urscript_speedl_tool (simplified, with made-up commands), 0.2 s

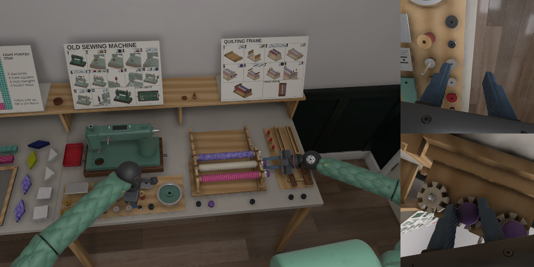R 367 1301 855, -89 42 18, 10 56 -82, 29. L -216 1225 614, 0 100 0, -6 0 -100, 44. Base. Camera 1391, 3 78 62, 100 -4 0

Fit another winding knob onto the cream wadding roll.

right: speedl(in_tool([-0.011, 0.003, 0.016, 0.00, 0.00, 0.00]), a=5)
right: rq_move(255)
left: speedl(in_tool([0.000, 0.000, 0.000, 0.00, 0.00, 0.00]), a=5)
left: rq_move(154)
set_base([0.000, 0.000, 0.00])
